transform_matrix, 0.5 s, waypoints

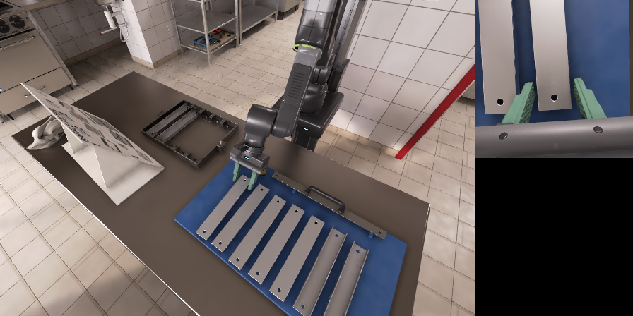R 600 7 906, 37 0 -93, 1 -100 0, 49. Base. Camera 923 223 1510, -51 -37 -78, -57 82 -2
matrix: 0.928 0.007 0.372 0.600 0.007 -1.000 0.002 0.007 0.372 0.001 -0.928 0.906; gripper: 0.049
base: 0.000 0.000 0.000

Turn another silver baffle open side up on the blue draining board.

matrix: 0.927 0.007 0.375 0.600 0.006 -1.000 0.002 0.007 0.375 0.001 -0.927 0.905; gripper: 0.009
